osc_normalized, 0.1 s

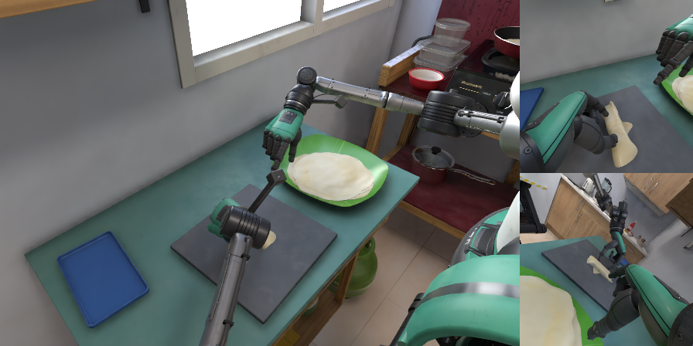R 547 -111 85, -7 27 -96, -22 93 28, 72, tips 15 -12 123, 16 105 124, 6 44 75, -10 40 66, -22 39 59. L 503 67 48, 1 -49 -87, -100 -2 0, 23, tips 15 -20 124, 15 -73 125, 6 -43 75, -10 -40 66, -21 -39 60. Base. Camera 150 411 611, 51 -57 -65, -74 -67 0

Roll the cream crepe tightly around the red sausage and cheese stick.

[-0.005, 0.011, 0.003, -0.007, 0.019, -0.037, -0.40, 0.000, 0.000, 0.000, 0.000, 0.000, 0.000, 0.000, 0.000, 0.000, 0.000, 0.000, 0.000, 0.000, 0.000, 0.000, -0.003, 0.006, -0.001, -0.007, 0.000, -0.007, 0.54, 0.000, -0.008, 0.000, 0.000, 0.000, 0.000, 0.000, 0.000, 0.000, 0.000, 0.000, 0.000, 0.000, 0.000, 0.000, 0.000, 0.000, 0.000]
